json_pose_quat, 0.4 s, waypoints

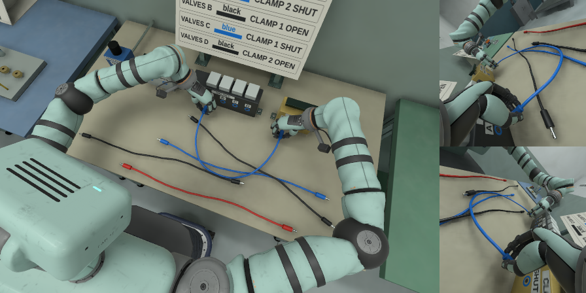R 568 -305 46, 0 1 -100, 1 100 1, 8, tips 12 28 104, 21 49 105, 4 48 105. L 575 -40 45, 0 1 -100, 2 100 1, 8, tips 13 -30 104, 21 -50 105, 5 -51 105. Base. Camera 228 -218 687, 35 12 -93, 33 -94 0
{"right": {"position": [0.568, -0.305, 0.046], "rotation": [0.001, 0.006, 1.000, 0.004], "gripper": 0.008, "thumb": [0.012, 0.028, 0.104], "index": [0.021, 0.049, 0.105], "middle": [0.004, 0.048, 0.105]}, "left": {"position": [0.575, -0.040, 0.045], "rotation": [0.001, -0.012, -1.000, -0.003], "gripper": 0.008, "thumb": [0.013, -0.030, 0.104], "index": [0.021, -0.050, 0.105], "middle": [0.005, -0.051, 0.105]}, "base": [0.000, 0.000, 0.000]}

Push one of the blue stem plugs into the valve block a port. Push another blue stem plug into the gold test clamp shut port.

{"right": {"position": [0.588, -0.306, 0.045], "rotation": [-0.005, -0.007, 1.000, 0.002], "gripper": 0.000, "thumb": [0.016, 0.049, 0.096], "index": [0.018, 0.037, 0.100], "middle": [0.004, 0.039, 0.101]}, "left": {"position": [0.596, -0.043, 0.044], "rotation": [0.002, -0.011, -1.000, -0.002], "gripper": 0.000, "thumb": [0.015, -0.053, 0.094], "index": [0.018, -0.038, 0.100], "middle": [0.004, -0.039, 0.099]}, "base": [0.001, 0.000, 0.000]}
